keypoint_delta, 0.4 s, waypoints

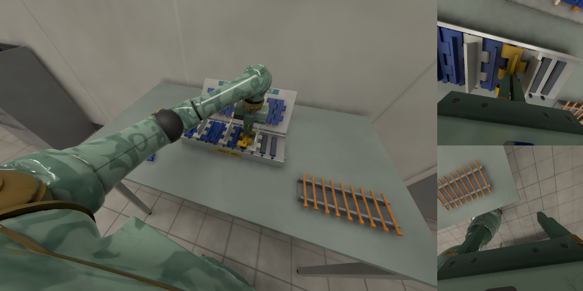R 544 240 -4, 0 100 1, 90 0 -44, 110. L 113 400 421, 1 100 0, 95 -1 -31, 4. Base. Head 26 49. Camera 1340, 0 75 66, 100 0 0

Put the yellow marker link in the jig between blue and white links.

R501499499499500502499502501 L500504500496500501504500499 B500500500
